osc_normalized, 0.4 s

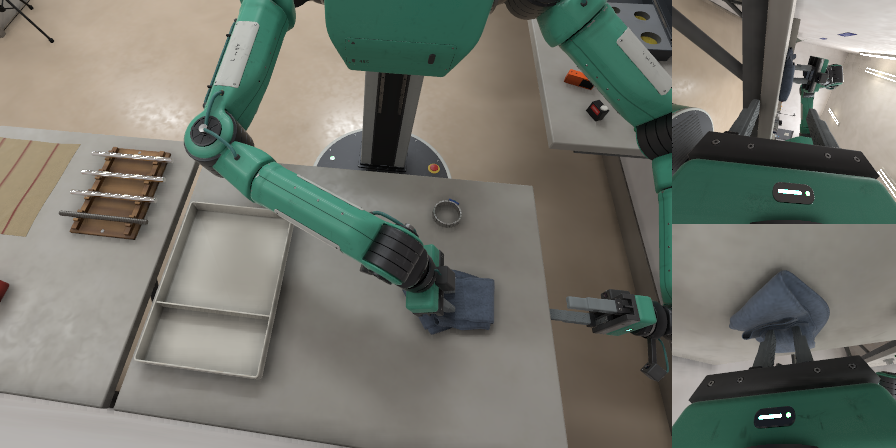R 636 143 828, 0 57 -82, -100 0 0, 25. L 622 360 813, 0 -100 -4, 0 -4 100, 70. Base. Camera 864 -13 1514, -46 -10 -88, -15 99 -3

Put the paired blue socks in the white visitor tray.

[0.001, 0.108, -0.001, 0.000, 0.000, 0.000, 0.54, 0.000, 0.000, 0.000, 0.000, 0.000, 0.000, -0.28, 0.000, 0.000, 0.000]
